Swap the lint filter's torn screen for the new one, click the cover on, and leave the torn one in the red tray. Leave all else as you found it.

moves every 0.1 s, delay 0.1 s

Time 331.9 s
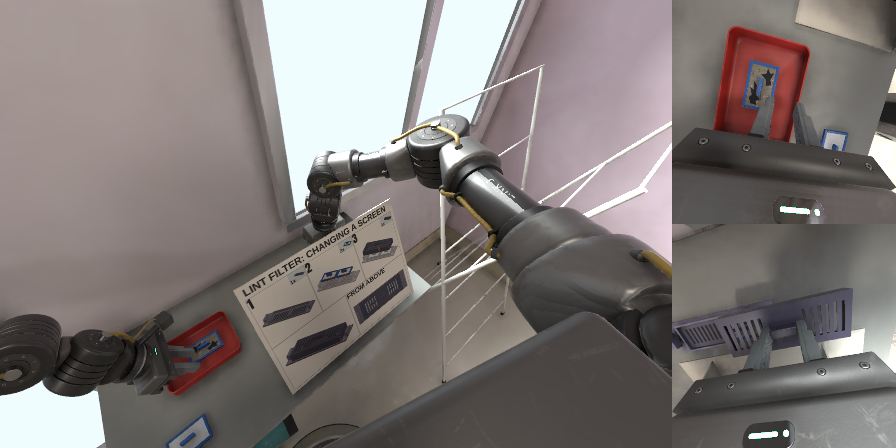C546 R491657375493599508579500562035e547559354 L420659296533591527563500422028e352562249

L509501441499498500500
L509500445
L508501455
L505500469500499499500
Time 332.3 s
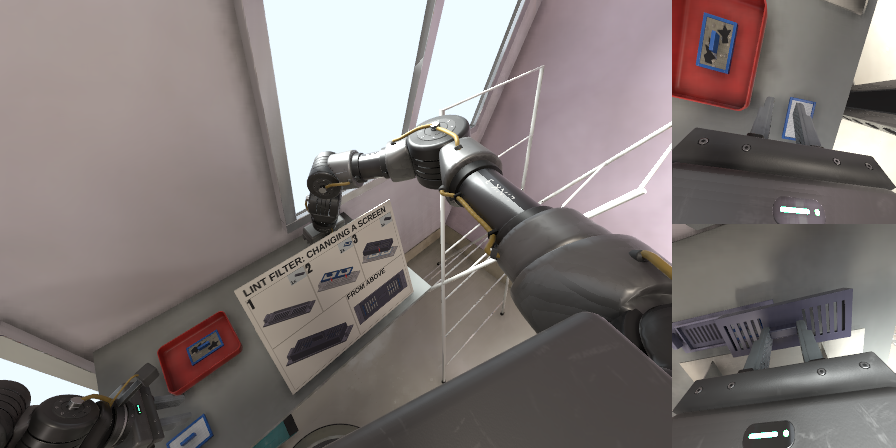C546 R491657375494599508579500562035e547559354 L424660273532591527564500423028e348568233

L503500484
hold
hold
hold
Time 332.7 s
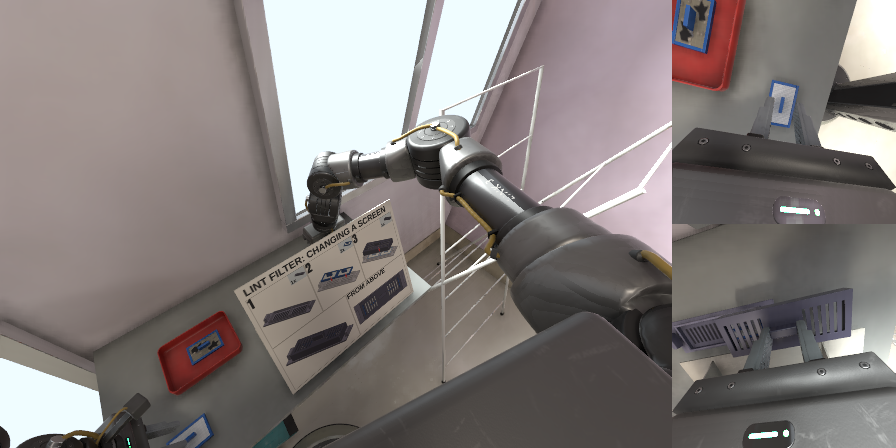C546 R491657375494599508579500562035e547559354 L425660265533590528565500424028e347570226

L500508500
L500516499500501501500
L500522499
L500523500
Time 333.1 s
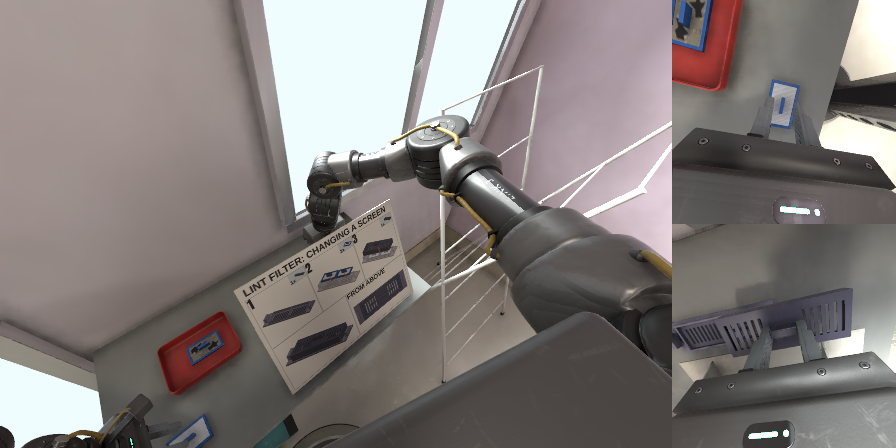C546 R491657375493599508579500562035e547559354 L425663265532591527565500424028e348572226

L500520500e503511502
L500514500
L500507500
L500503500
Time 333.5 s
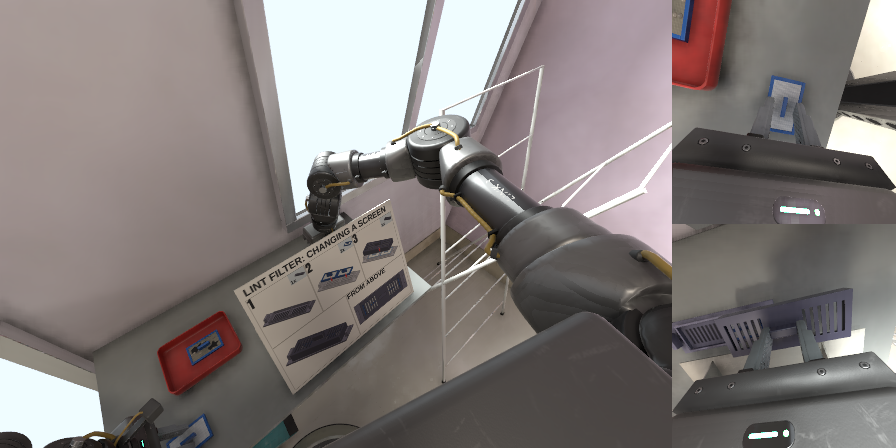C546 R491657375494599508579500562035e547559354 L425670265532591527564500423028e349576227

hold
L500500500500500500472
hold
hold
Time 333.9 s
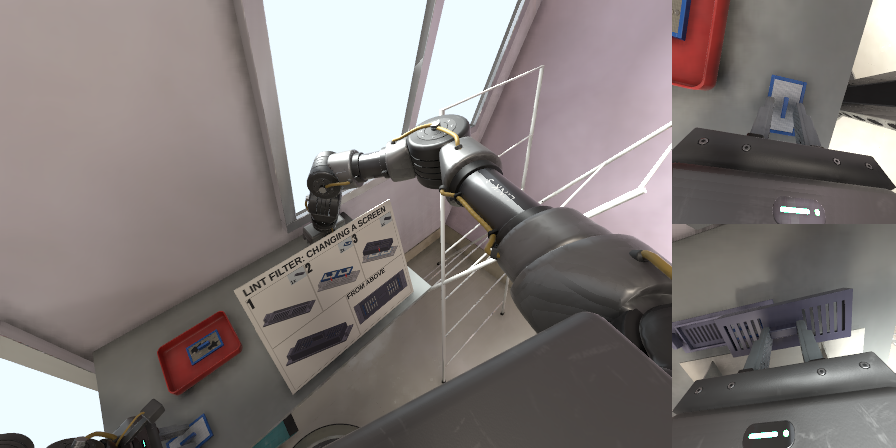C546 R491657375494599508579500562035e547559354 L425671265532591527564500423028e349577227

hold
hold
hold
L500498500
L500489500
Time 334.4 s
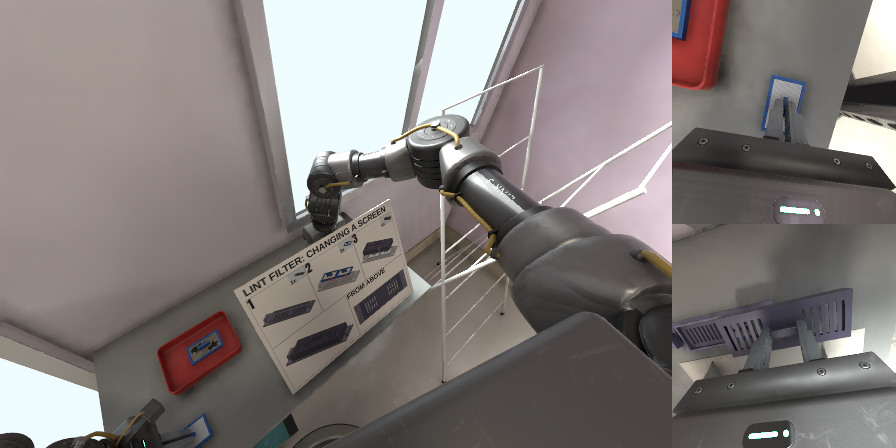C546 R491657375494599508579500562035e547559354 L425671265532591527564500423005e349577227

L501479503
L504472517
L507472533500501500500
L510478546
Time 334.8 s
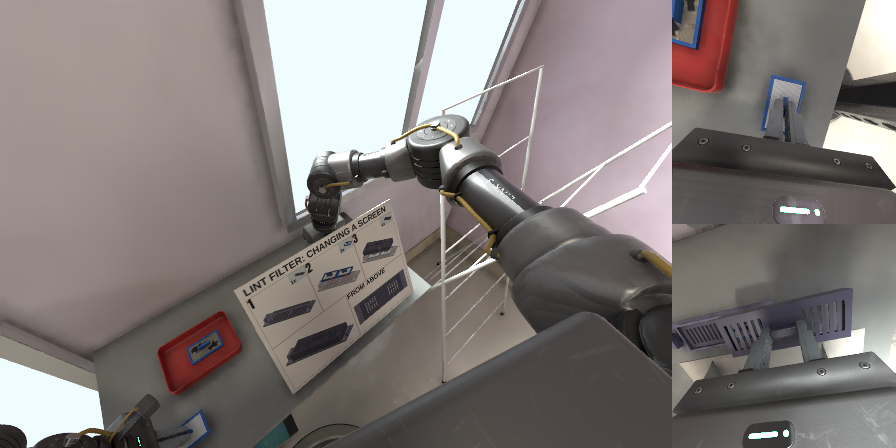C546 R491657375494599508579500562035e547559354 L426664267532591527564500423005e348573229

L511487553e515484557
L512493556
L512495556500501501500
L515495554
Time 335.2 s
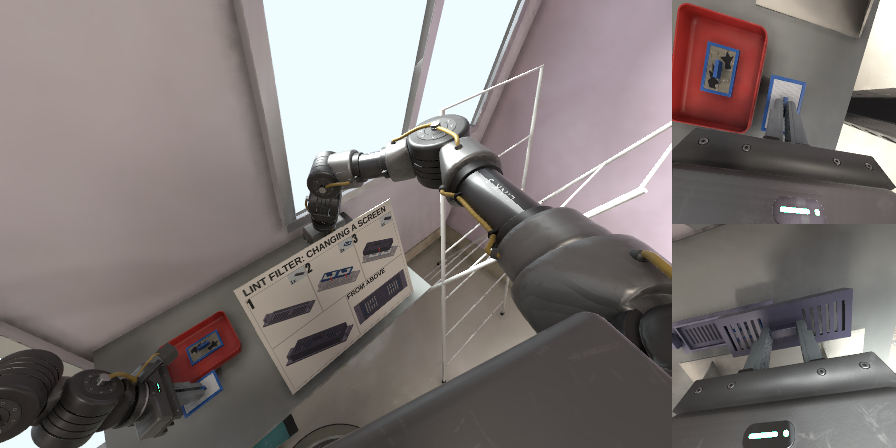C546 R491657375494599508579500562035e547559353 L430658286533591527564500423005e353566248

L517497554
L520498554
L522499554500501500500e529496541
L524500552e531497539
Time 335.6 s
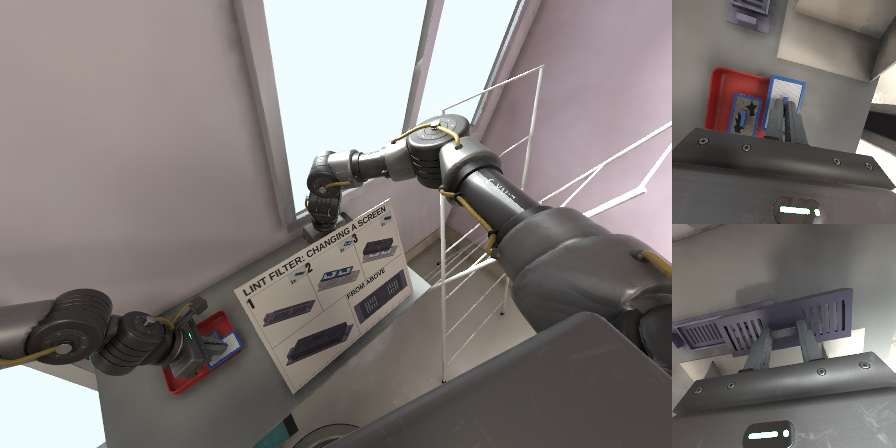C546 R491657375494599508579500562035e547559354 L436657307532591526563500422005e363564266

L525501552e534500537
L526502550e535501534
L528503550501501500500
L528504549
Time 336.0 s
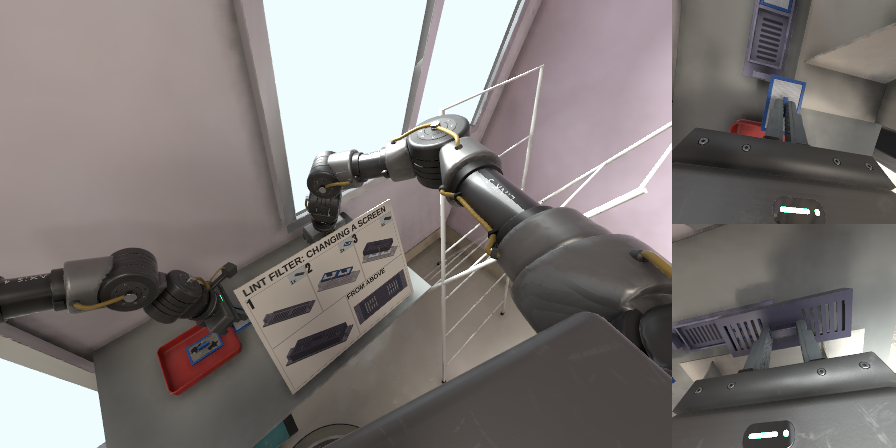C546 R491657375494599508579500562035e547559354 L445658327533591525562500422005e376564281

L527506547
L523509539
L517511529
L509512516
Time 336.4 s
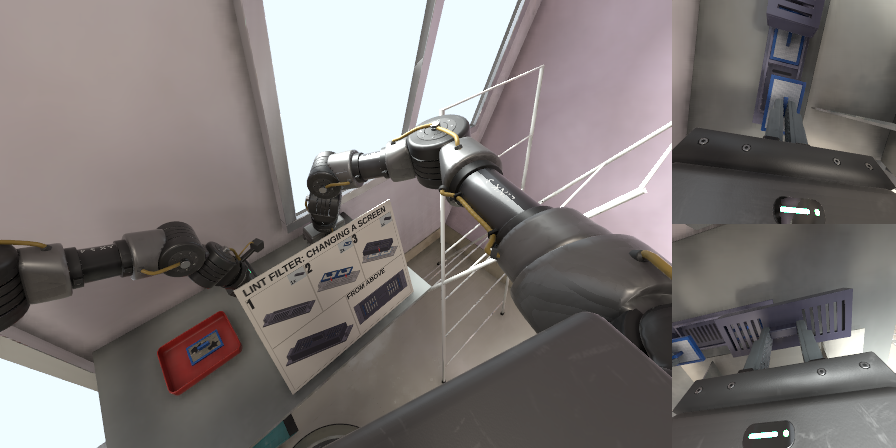C546 R491657375494599508579500562035e547559353 L456660345533591525561500421005e392567292

L503510506
L500507500
hold
hold
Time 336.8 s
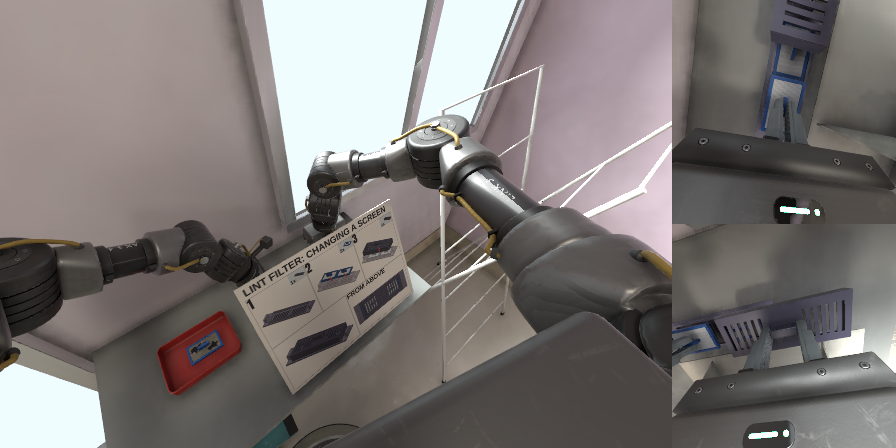C546 R491657375494599508579500562035e547559354 L458664349533591526561500421005e397570294

hold
L500506499
L499512499
L499514498
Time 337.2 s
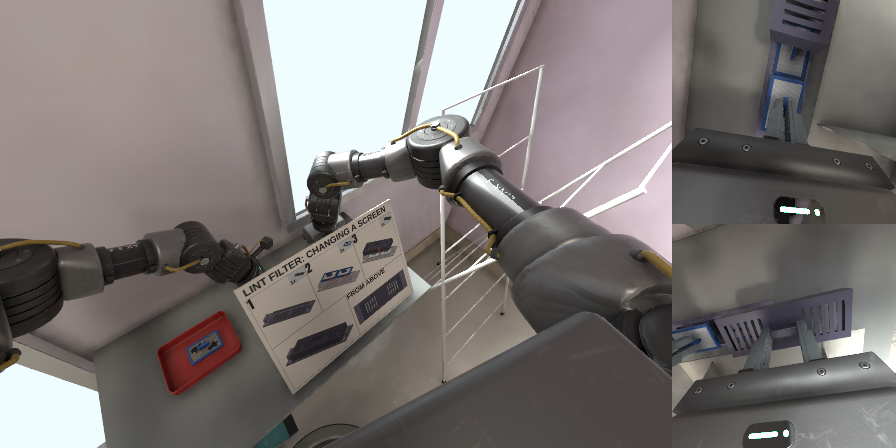C546 R491657375493599508579500562035e547559354 L458665349533591526561500421005e397570293

L499510499
L500508499
L500506500500499500523
L500504500
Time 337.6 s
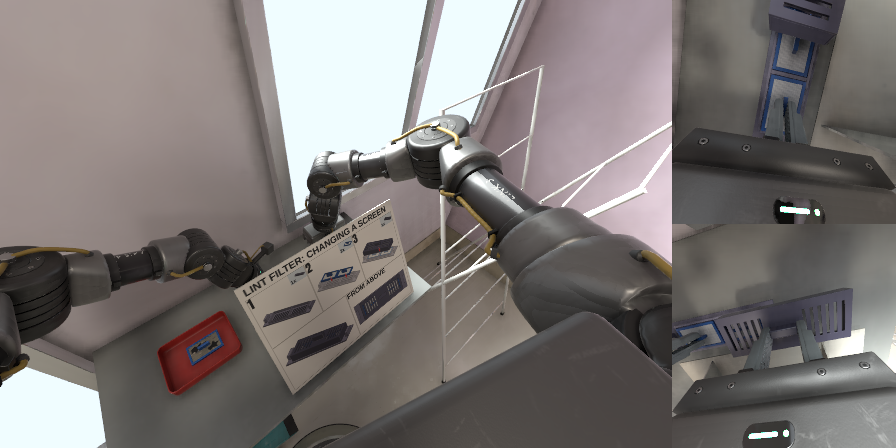C546 R491657375494599508579500562035e547559354 L458669349533591526561500421005e398574293

L500501500
hold
hold
hold
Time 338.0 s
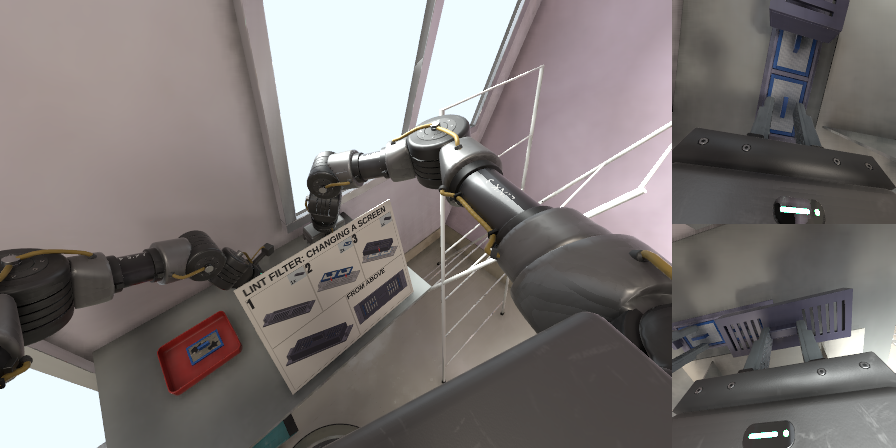C546 R491657375494599508579500562035e547559354 L458670349533591526562500422028e398574293

L500498500
L500491500
L498482498500500500532
L489473492
L479469483
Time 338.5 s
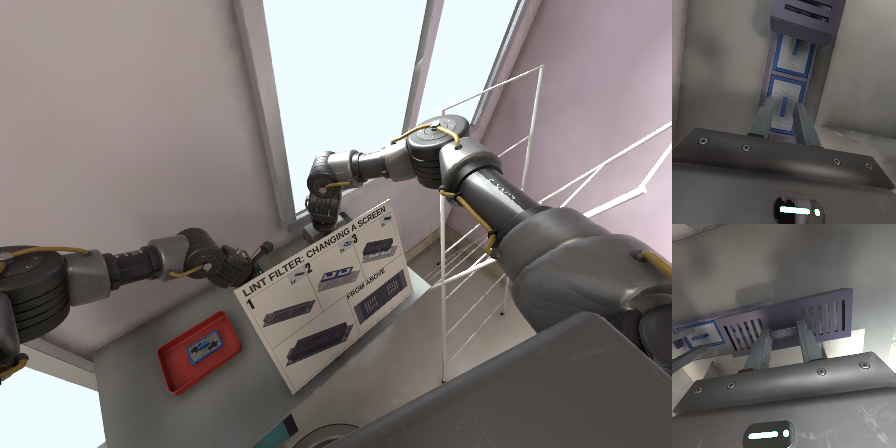C546 R491657375493599508579500562035e547559354 L458667349533591526562500422028e397572293

L470469476
L467470473
L466472472e461475475
L466473472e464475474
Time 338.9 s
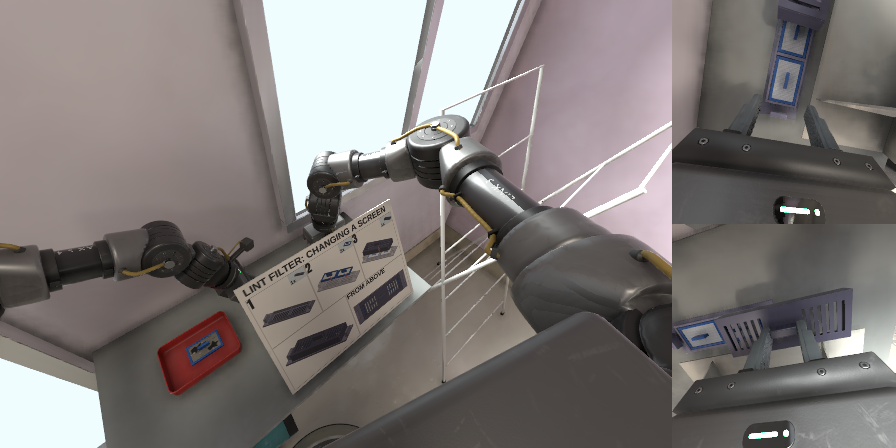C546 R491657375493599508579500562035e547559354 L448655341532591527562501422060e383563287

L468475473
L470477475
L476482481
L483487487
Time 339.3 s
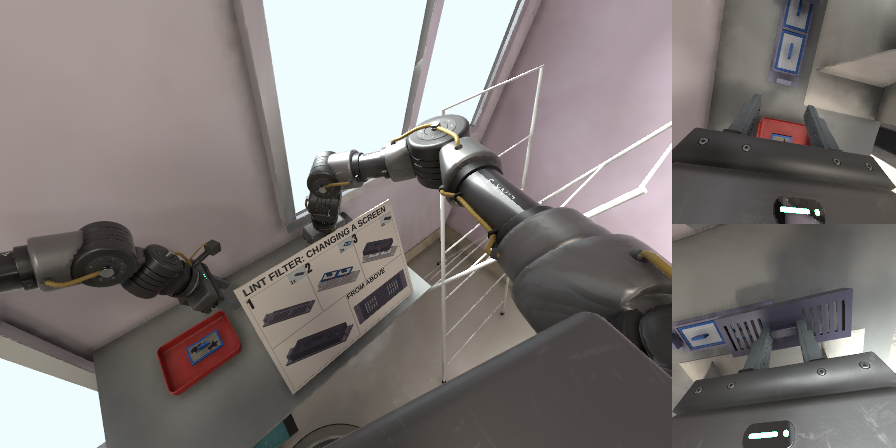C546 R491657375493599508579500562035e547559354 L435645331533591527562501422060e370555276

L492494493
hold
L500500500
hold
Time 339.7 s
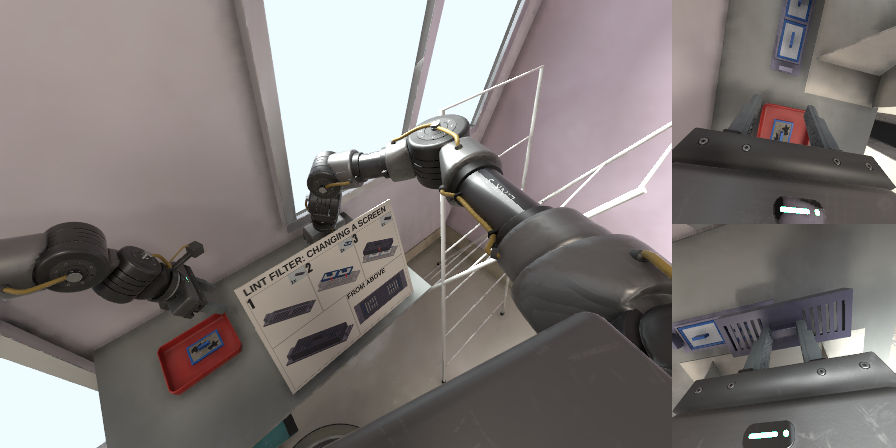C546 R491657375494599508579500562035e547559354 L431642327533591526562500422060e366552272

hold
R491499492
R482499485
R470499475
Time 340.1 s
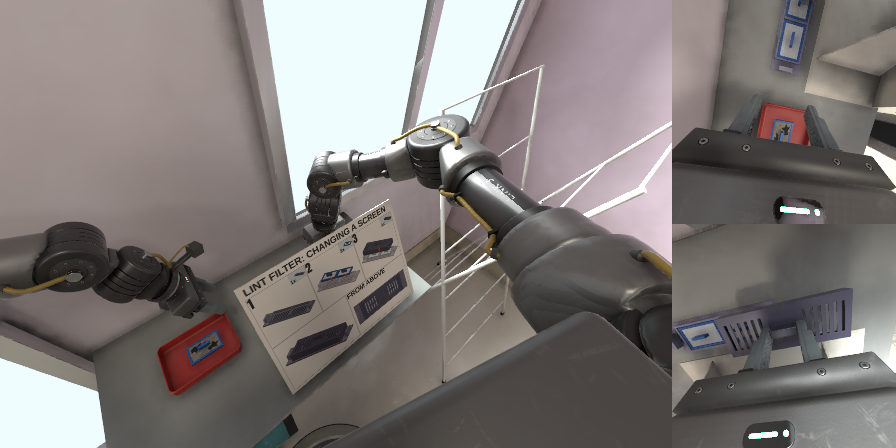C546 R491657374493599508579500562035e547559354 L431642327533591526562500422060e366552272

R463499470
R457499466
R459500468500500499500
R467504473
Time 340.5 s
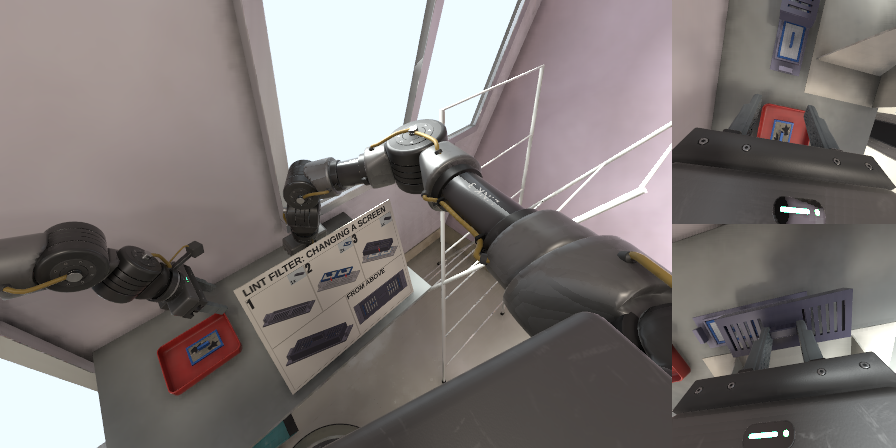C546 R477656364493599508579500562035e536561351 L431642327533591526562500422060e366552272

R476507480
R487510489
R495509496
R500507499
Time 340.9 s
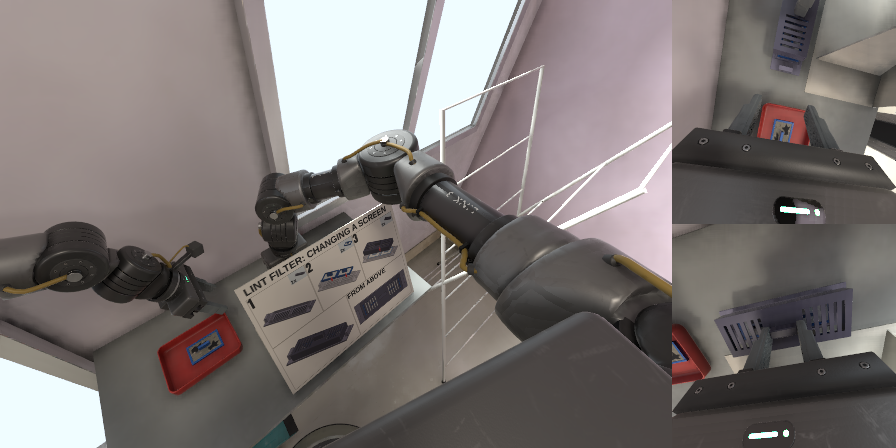C546 R467659356495599508579499562035e525563348 L431642327533591526562500422060e366552272

hold
hold
R500499500
hold
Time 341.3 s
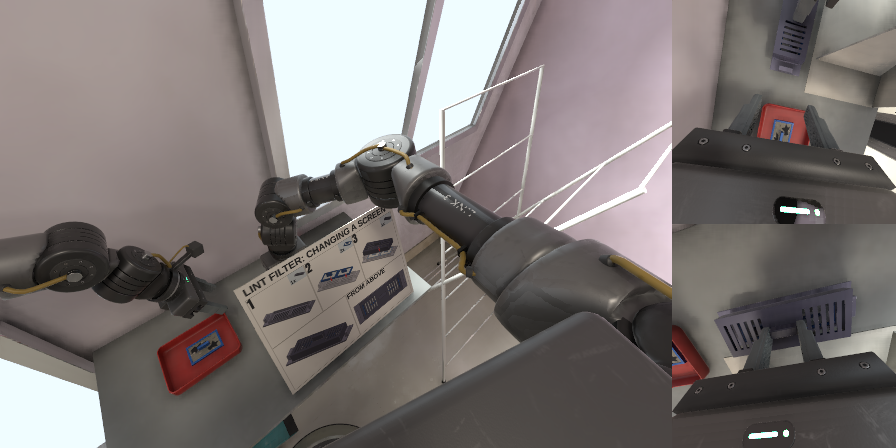C546 R467661355494599508578499562035e525565347 L431642327533591526562500422060e366552272

hold
R501507500499500500500
R501513500
R500515500
R499511501
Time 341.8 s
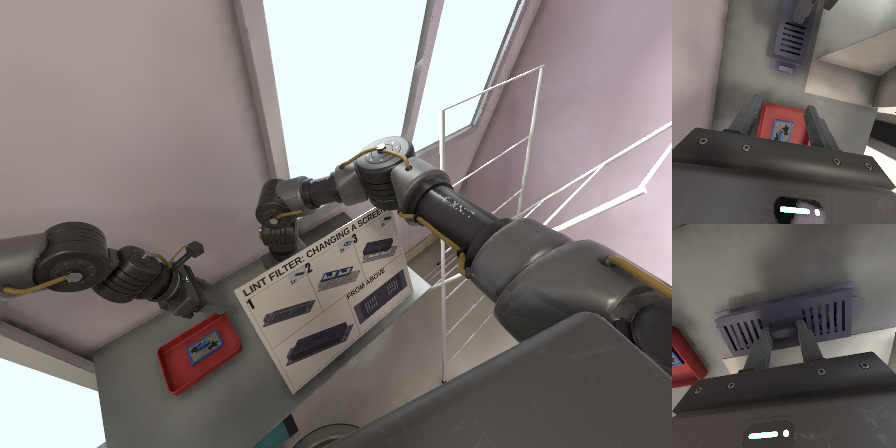C546 R467663355494600507578500562035e525566347 L431642327533591526562500422060e366552272

R500508500
R500506500
R501505500
hold
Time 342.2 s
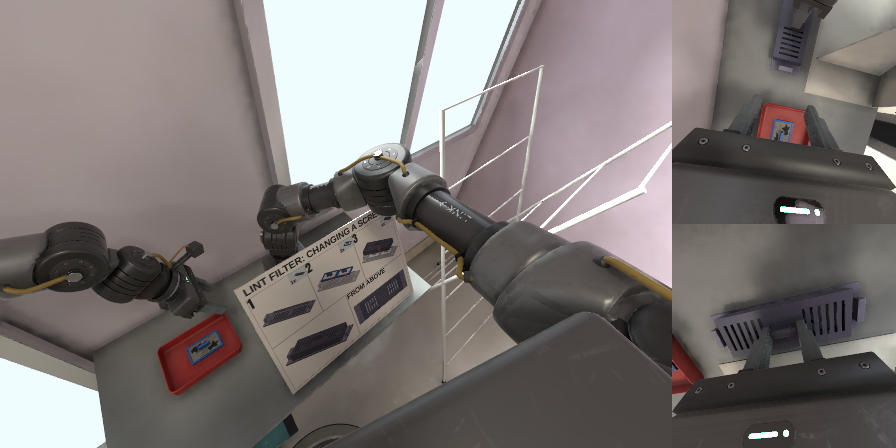C546 R466666356494600508578500562035e524568346 L431642327533591526562500422060e366552272

R500501500
R500497500
R500493500
R500490500
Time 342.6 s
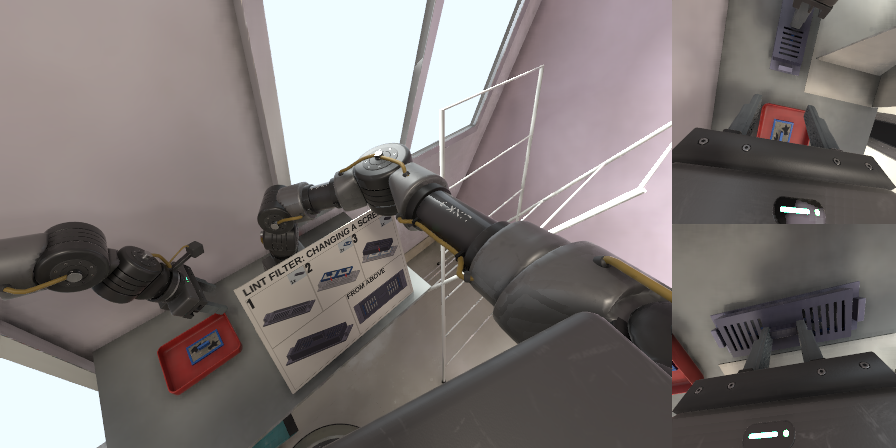C546 R467666355494600508578500562035e524568346 L431642327533591526562500422060e366552272

R501491500
hold
hold
R500500500
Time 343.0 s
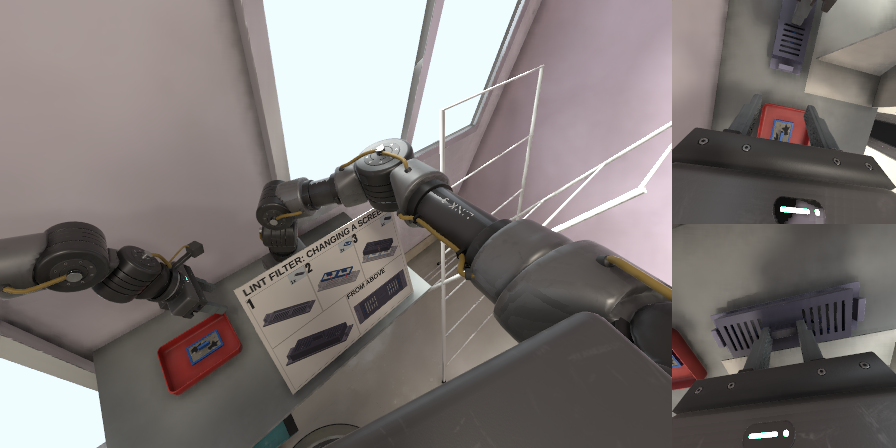C546 R467663356494600508578500562035e524566347 L431642327533591526562500422060e366552272

hold
hold
hold
R500502499
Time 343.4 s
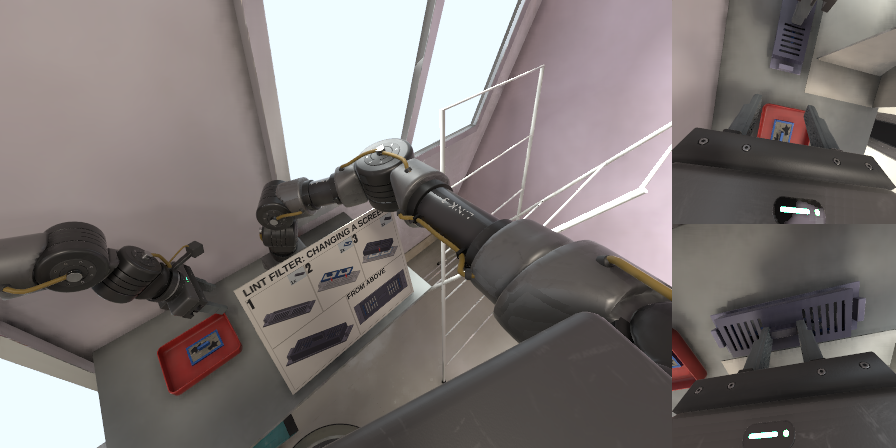C546 R467663356494600507578500562035e525566346 L431642327533591526562500422060e366552272

R500506500
R500509500
R501508500500500500523
R500505500
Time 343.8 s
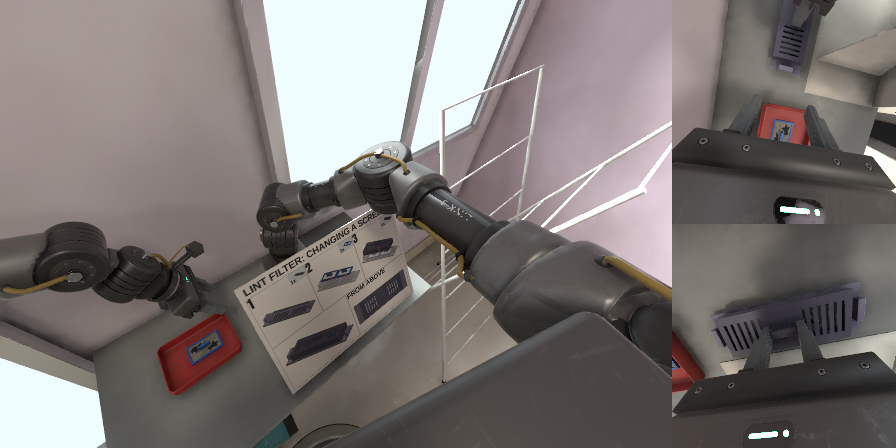C546 R467665356494600507578500562035e524568346 L431642327533591526562500422060e366552272

hold
R500501500
hold
hold
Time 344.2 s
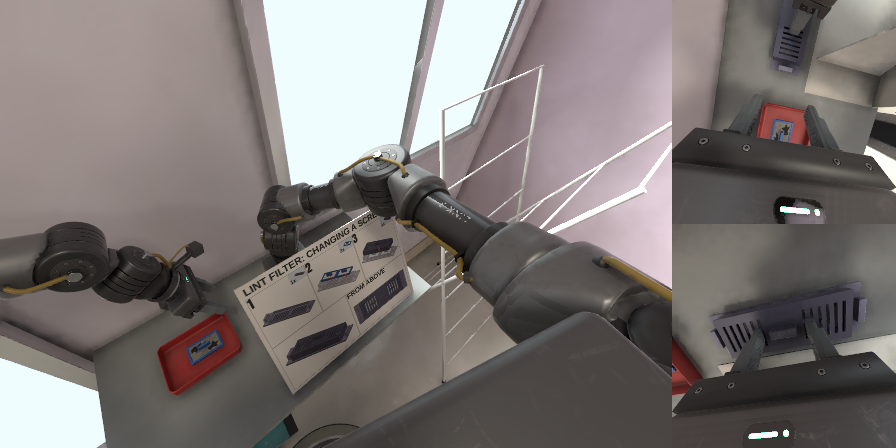C546 R467667356494600507578500562058e524569346 L431642327533591526562500422060e366552272

R500498499
R500491499e500491502
R500482499
R501470500
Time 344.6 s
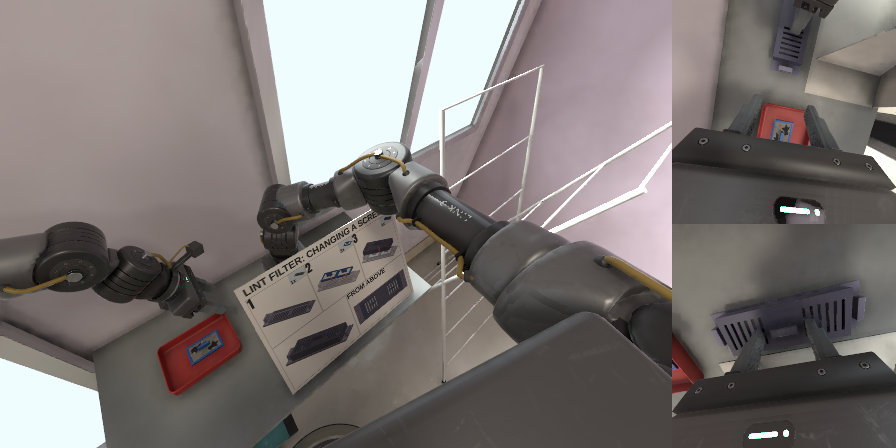C546 R467665355494600507579500562058e524568346 L431642327533591526562500422060e366552272

R501461500
R501456500
R500458499
R500466500
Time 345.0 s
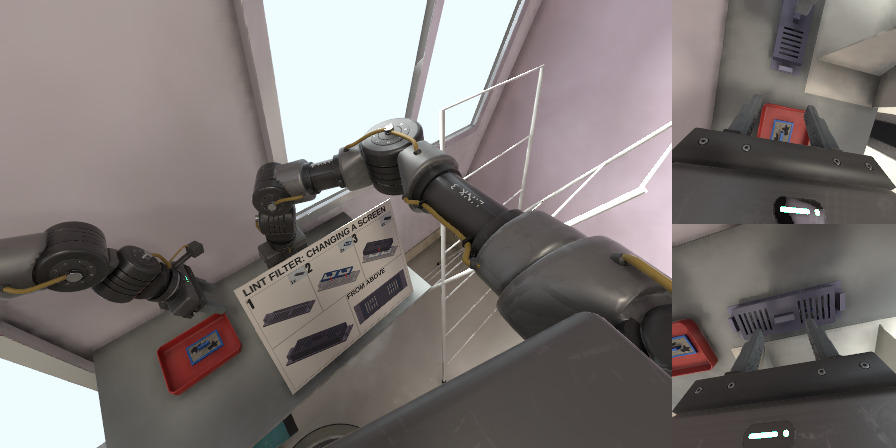C546 R467650355494600508578500562058e526558349 L431642327533591526562500422060e366552272

R500476500
R500488500
hold
hold
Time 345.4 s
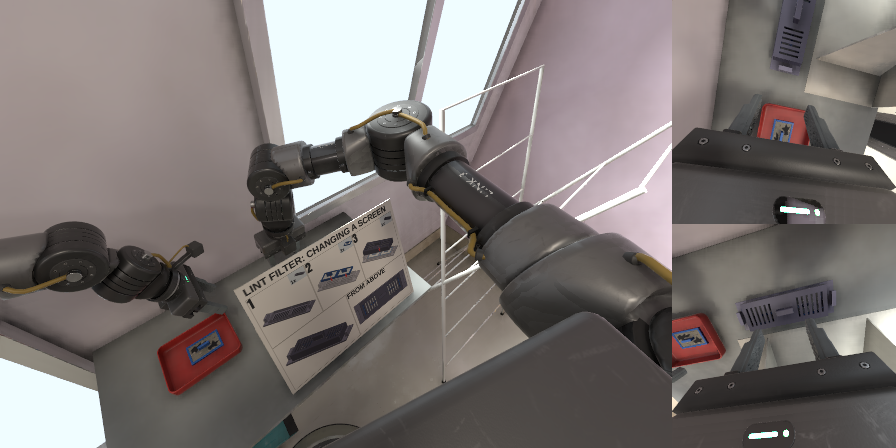C546 R467641355494600508578500562058e527552350 L431642327533591526562500422060e366552272

hold
hold
hold
hold
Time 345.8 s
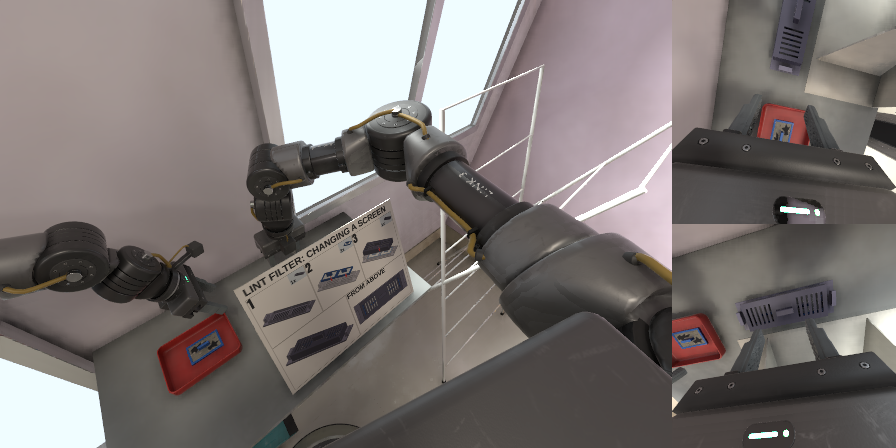C546 R467642355494600507578500562058e527552349 L431642327533591526562500422060e366552272

hold
hold
hold
hold
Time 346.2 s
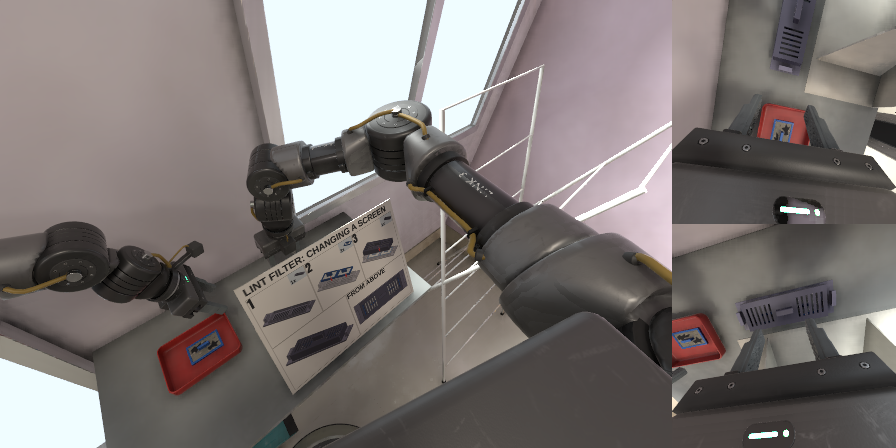C546 R467642355494600507578500562058e527552349 L431642327533591526562500422060e366552272

done
